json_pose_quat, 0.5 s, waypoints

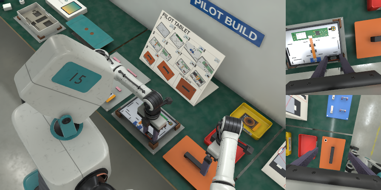R 502 -301 165, 0 0 -100, -99 -12 0, 128. L 416 -9 47, 1 0 -100, 12 -99 0, 49. Base. Camera -70 -549 1313, 37 47 -80, 80 -60 3
{"right": {"position": [0.502, -0.301, 0.165], "rotation": [0.002, 0.747, -0.665, 0.000], "gripper": 0.128}, "left": {"position": [0.416, -0.009, 0.047], "rotation": [0.000, 0.998, 0.060, 0.003], "gripper": 0.049}, "base": [0.000, 0.000, 0.000]}

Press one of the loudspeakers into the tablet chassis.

{"right": {"rotation": [0.002, 0.748, -0.664, 0.001]}, "left": {"position": [0.416, -0.008, 0.045], "gripper": 0.039}}
